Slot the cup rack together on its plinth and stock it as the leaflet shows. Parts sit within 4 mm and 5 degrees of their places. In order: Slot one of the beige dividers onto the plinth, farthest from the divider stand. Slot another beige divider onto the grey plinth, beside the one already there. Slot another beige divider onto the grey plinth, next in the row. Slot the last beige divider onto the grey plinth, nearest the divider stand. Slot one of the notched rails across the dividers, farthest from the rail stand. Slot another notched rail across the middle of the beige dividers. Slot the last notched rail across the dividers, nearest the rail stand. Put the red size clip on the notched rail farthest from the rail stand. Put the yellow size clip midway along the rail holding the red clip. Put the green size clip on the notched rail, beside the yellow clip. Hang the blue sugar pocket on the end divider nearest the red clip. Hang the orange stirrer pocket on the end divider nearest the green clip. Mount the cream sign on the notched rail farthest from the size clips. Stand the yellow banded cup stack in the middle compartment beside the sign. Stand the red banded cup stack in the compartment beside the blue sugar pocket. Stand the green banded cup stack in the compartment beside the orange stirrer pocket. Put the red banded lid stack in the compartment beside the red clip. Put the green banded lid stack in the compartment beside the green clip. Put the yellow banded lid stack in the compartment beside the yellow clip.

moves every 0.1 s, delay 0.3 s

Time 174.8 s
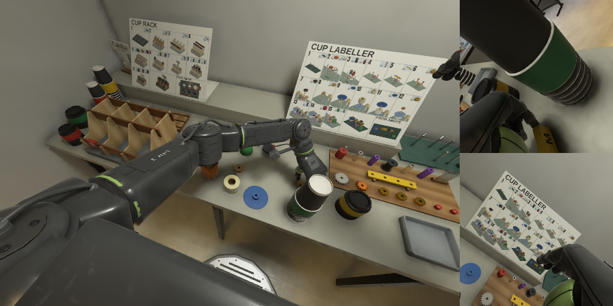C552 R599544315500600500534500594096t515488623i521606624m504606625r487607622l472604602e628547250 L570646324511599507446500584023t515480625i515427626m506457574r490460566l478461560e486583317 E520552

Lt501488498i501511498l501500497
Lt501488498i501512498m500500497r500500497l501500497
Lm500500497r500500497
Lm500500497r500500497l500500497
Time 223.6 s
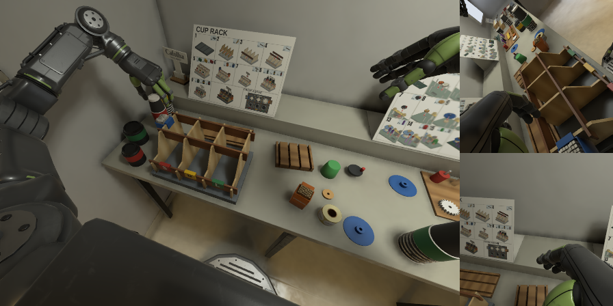C552 R574546327437575518541512591096t515488623i521606624m504606625r487607622l472604602e631551245 L443589371504599513406500533071t515497625i524410625m506411625r490460566l479461559e399560307 E520552

R482486503494507543500e503511490 Le502503501
R487482503492508545500e503510489
R492482502489507548500e503511489
R500479503487507550500e503509488
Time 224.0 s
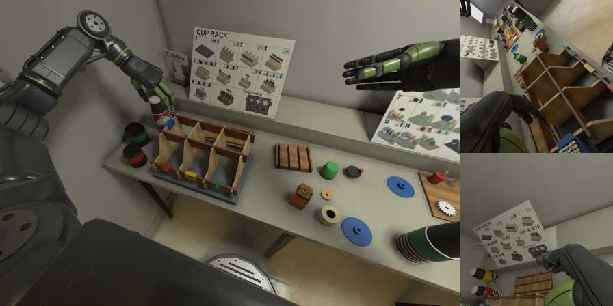C552 R562543330408531523534538586096t515488623i521606624m504606625r487607622l472604602e632559241 L443592371504599513406500533071t515497625i524410625m506411625r490460566l479461559e398561307 E520552

R508481504485507551500e502509488
R515483505484506553500
R521486507483505556500e502508490
R526491508481504558500
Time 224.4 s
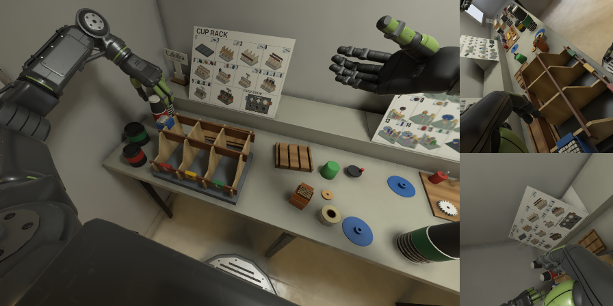C552 R559532332408476532510565575096t515488623i521606624m504606625r487607622l472604602e634561236 L443591371504599514406500533071t515497625i524410625m506411625r490460566l479461559e399561308 E520552

R528493509479503560500
R527499511478500563500
R525509514477498565500e498506506
R518518516476497566500e497502511
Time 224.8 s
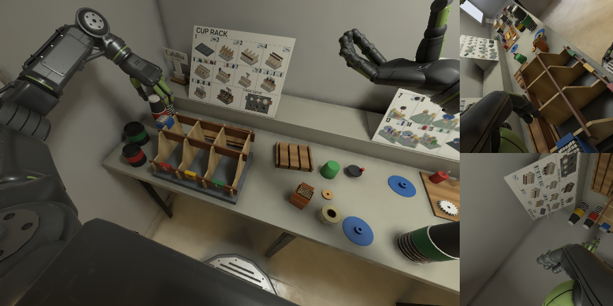C552 R571524336462426555449566555096t515488623i521606624m504606625r487607622l472604602e634564232 L443590371504599513406500533071t515497625i524410625m506411625r490460566l479461559e399561308 E520552

R509524517475496565500e496498516
R500533517474496563500e495497520
R491540515474497561500e494495523
R484545511473499558500e492493525
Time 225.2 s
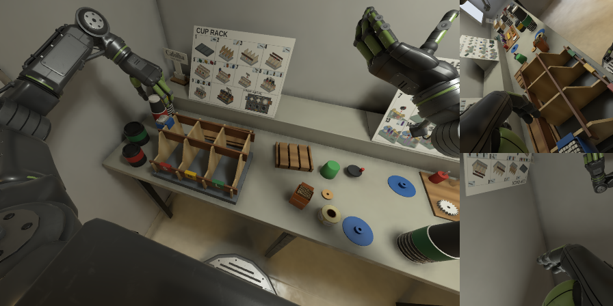C552 R582531344527447580408509537096t515488623i521606624m504606625r487607622l472604602e634565234 L443590371504599514406500533071t515497625i524410625m506411625r490460566l479461559e399561308 E520552

R479547506472501554500e491491525
R476550500472504549500e491489524
R475550494472508543500e490488524
R477549488472511538500e489487523
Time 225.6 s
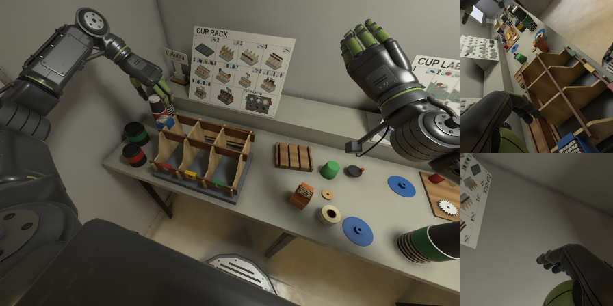C552 R579548351543508590422453541096t515488623i521606624m504606625r487607622l472604602e631563243 L443590371504599514406500533071t515497625i524410625m506411625r490460566l479461559e399561308 E520552

R479548482473514533500e489486521
R483545477474517528500e489486520
R487540473476519523500e489486518
R491538470478519517500e489488516 Le501503501
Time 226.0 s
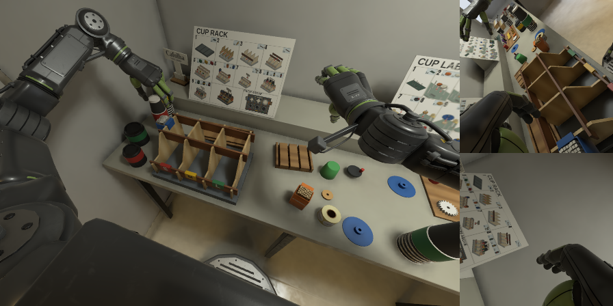C552 R567575347524572566472440575096t515488623i521606624m504606625r487607622l472604602e627558253 L443591371504599513406500533071t515497625i524410625m506411625r490460566l479461559e399561307 E520552

R494529470481519513500e489485515
R498529469481520509500e489489514 Le502505502
R500520471484519506500e490486513
R503520471486518503500e491491511
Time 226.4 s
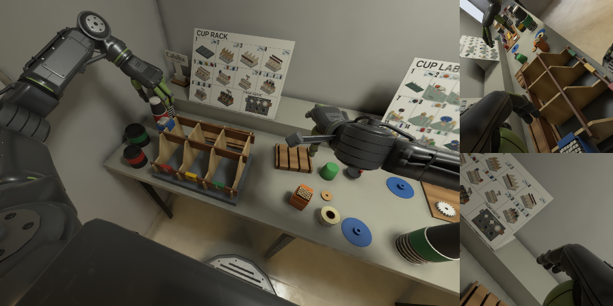C552 R561595335511594532511467594096t515488623i521606624m504606625r487607622l472604602e623553260 L443592371504599514406500533071t515497625i524410625m506411625r490460566l479461559e399560307 E520552

R504511475489516501500e491489509
R505511476490514500500e492491508 Le501502501
R505507479492512499500
R505503483494510498500e494492506
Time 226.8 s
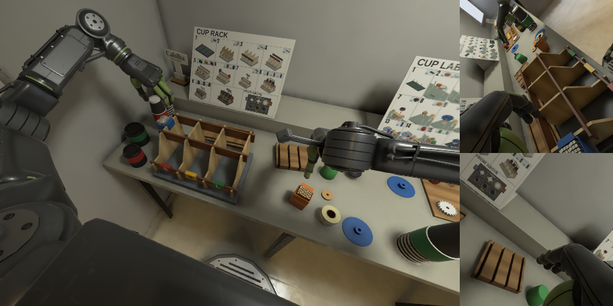C552 R562604322509599507540490591096t515488623i521606624m504606625r487607622l472604602e619548265 L443591371505599514406500533071t515497625i524410625m506411625r490460566l479461559e399561307 E520552

R505505485495508498500
R504501490497506499500
R502500494498504499500e497496503
hold
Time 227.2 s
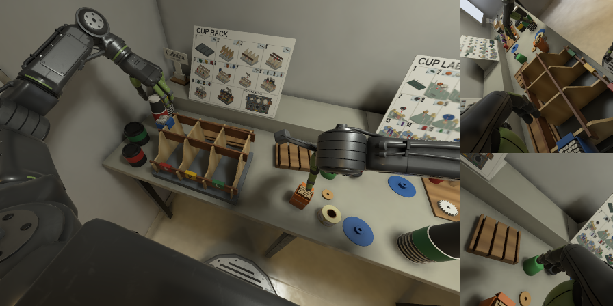C552 R564606313511599495554499584096t515488623i521606624m504606625r487607622l472604602e616544267 L443590371504599513406500533071t515497625i524410625m506411625r490460566l479461559e399560307 E520552

hold
hold
hold
R501499498
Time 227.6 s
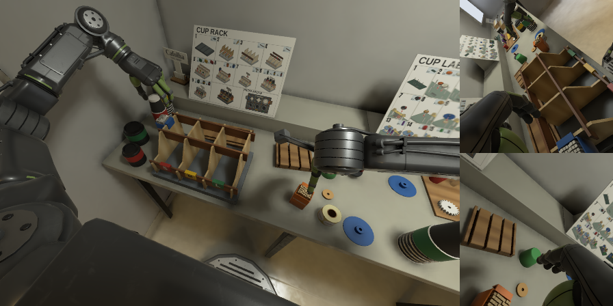C552 R565606311512599492559500581096t515488623i521606624m504606625r487607622l472604602e615543268 L443590371504599513406500533071t515497625i524410625m506410625r490460566l479461559e399560308 E520552

R501498497
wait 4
Rr500496501
Ri501500500m501500500r500476499l501488505
Ri502500500m502500500r501442481l505457504
Ri502500500r502441455l507437481
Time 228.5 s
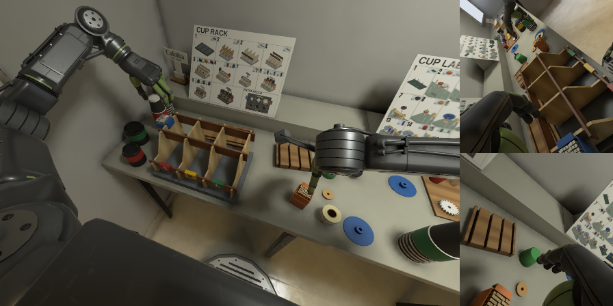C552 R565606311512599492558500581096t515488623i521606624m504606625r487607622l472604602e616543268 L443590371504599513406500533071t515497625i524410625m506411625r490460566l479461559e399560308 E520552

Rr502462451l505450456
Rl503478458
Rr501499489
Rl500502493
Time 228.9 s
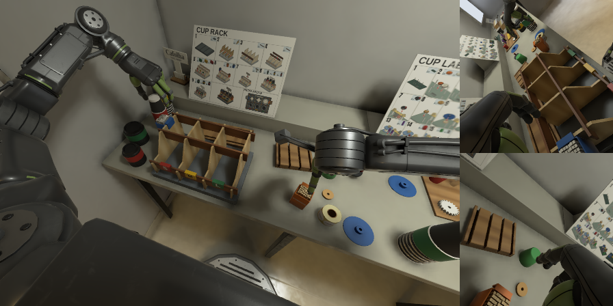C552 R565606311512599492558500581096t515488623i523606624m506606625r488550603l476561605e616543268 L443590371504599513406500533071t515497625i524410625m506410625r490460566l479461559e399560308 E520552

R500500499t500508501i501489501m500492500r500501495l500501495
R500503498t500512501i501486501m500488500
R501508498t500508501i500494500m500488500
R501515498t500505500i500496500m500495500r500500499
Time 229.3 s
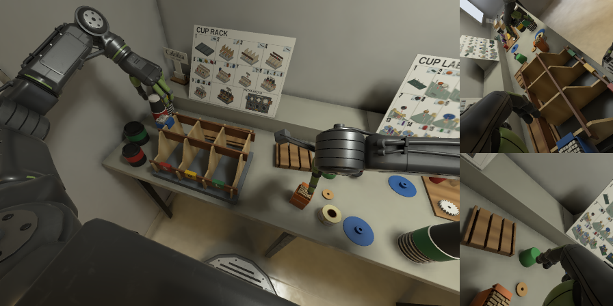C552 R565606311512599492558500581096t515488623i523606624m506606625r490540571l479539563e616543268 L443590371504599513406500533071t515497625i524410625m506411625r490460566l479461559e399560308 E520552

R501520498t500503500
R501525497500501500500t500511501i500493501m500497500r500500498l501500499
R501527497t500502500i500499500m500499500r500500499l501500500
R501525497m500498500
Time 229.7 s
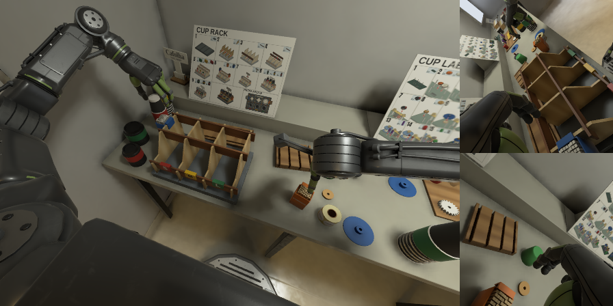C552 R565610311512599492558500581081t515498624i524595625m506594625r490540566l478539559e615545269 L443590371504599514406500533071t515497625i524410625m506411625r490460566l479461559e399560308 E520552

R501521498r500500501e498510503
R501519499501501500500l500500501
R501518499
R500518498
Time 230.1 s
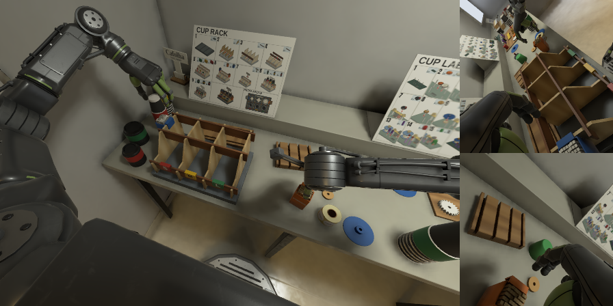C552 R565621310512599491559500581073t515503625i524591626m506592625r490540565l479539559e615552270 L443590371504599513406500533071t515497625i524410625m506411625r490460566l479461559e399560308 E520552

R500516498
R501512499
R502507499
R501503499
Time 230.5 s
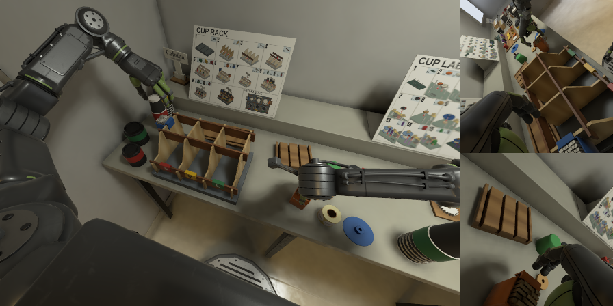C552 R565629310512599492560500580075t515502624i524592625m506592625r490540566l479539560e614557271 L443590371504599514406500533071t515497625i524410625m506411625r490460566l479461559e399561307 E520552

hold
hold
Rt500503500i500498500m500498500
Rt500505500i500495500m500495500
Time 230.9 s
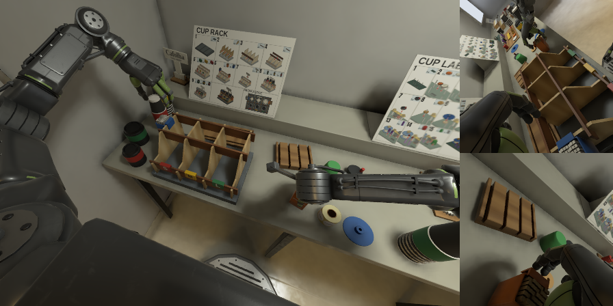C552 R565634310512599492560499580075t515502624i524592625m506592625r490540566l479539560e613560271 L443590371504599513406500533071t515497625i524410625m506411625r490460566l479461559e399561307 E520552

Rt500505500
Rt500505500i500495500m501495500
Rt500505500i500495500m501495500
R501499499t500505500i500495500m500495500
Rt500505500i500495500m500495500
